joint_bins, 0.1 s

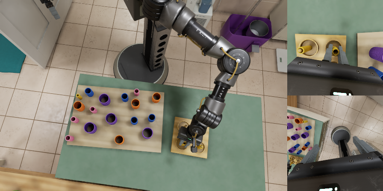R joints 135 -9 -108 86 -67 46 -172, 453 59 428, 0 0 -100, 0 -100 0, 110. L joints 100 123 -122 85 -43 -6 -84, 130 811 75, 28 27 -92, 71 -71 0, 18. Torso joints 875. Camera 363 748 1101, -14 -25 -96, -91 41 3

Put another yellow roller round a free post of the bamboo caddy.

128 128 128 128 128 128 128 255 130 127 124 126 131 128 128 21 128
